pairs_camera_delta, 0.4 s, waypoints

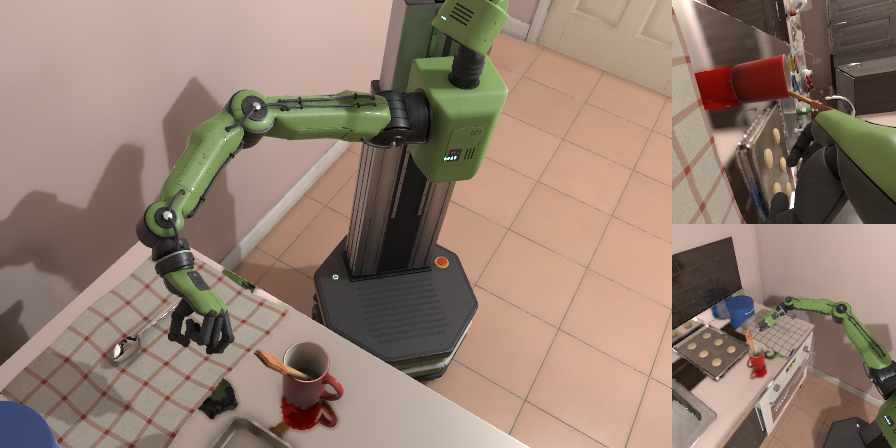R -234 215 1114, -20 98 6, 93 21 -31, 19, tips 17 23 107, 17 71 108, 6 43 74, -10 40 66. Camera 2000, 9 -64 -76

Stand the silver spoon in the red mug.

position x=-131 y=-24 z=+46 rotation rx=+5.7 ry=+0.7 rz=+13.5 grip=+1 thumb thumb_x=+0 thumb_y=+0 thumb_z=+0 index index_x=+0 index_y=+1 index_z=+1 middle middle_x=+0 middle_y=+1 middle_z=-1 ring ring_x=+0 ring_y=+0 ring_z=+0
